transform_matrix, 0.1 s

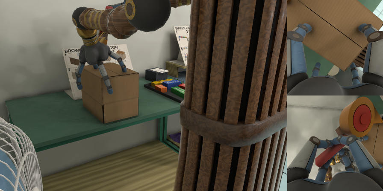R 602 5 1229, 35 88 -32, -72 4 -69, 17, tips 0 -19 175, 16 -15 173, 4 18 175, -13 14 173. L 508 86 997, 20 -36 -91, -30 -91 29, 190, tips 0 105 179, 105 0 179, 0 -104 179, -105 0 179. Base. Camera -446 629 1296, 73 -60 -33, -63 -78 1
right matrix: 0.598 -0.720 0.354 0.602 -0.474 0.039 0.880 0.005 -0.647 -0.693 -0.318 1.229; gripper: 0.017; thumb: 0.000 -0.019 0.175; index: 0.016 -0.015 0.173; middle: 0.004 0.018 0.175; ring: -0.013 0.014 0.173
left matrix: 0.933 -0.296 0.203 0.508 -0.211 -0.910 -0.356 0.086 0.290 0.290 -0.912 0.997; gripper: 0.190; thumb: 0.000 0.105 0.179; index: 0.105 0.000 0.179; middle: 0.000 -0.104 0.179; ring: -0.105 0.000 0.179
base: 0.000 0.000 0.000

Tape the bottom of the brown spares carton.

right matrix: 0.588 -0.730 0.348 0.604 -0.472 0.040 0.881 0.004 -0.656 -0.683 -0.321 1.228; gripper: 0.002; thumb: 0.000 0.002 0.161; index: -0.007 0.016 0.157; middle: -0.002 -0.008 0.157; ring: 0.003 -0.016 0.161
left matrix: 0.943 -0.283 0.176 0.508 -0.214 -0.918 -0.333 0.087 0.256 0.276 -0.926 0.990; gripper: 0.186; thumb: 0.000 0.102 0.180; index: 0.093 -0.004 0.182
base: -0.001 0.000 0.000
